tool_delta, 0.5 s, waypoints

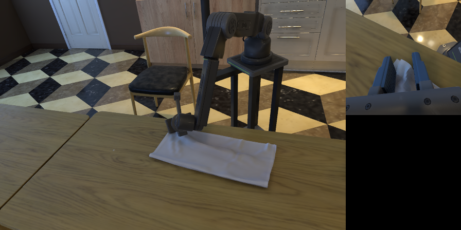R -74 626 807, -22 60 76, 96 -1 29, 30. Camera 1415, -8 58 81, 99 14 0

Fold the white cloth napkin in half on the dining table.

R510504414501500499500
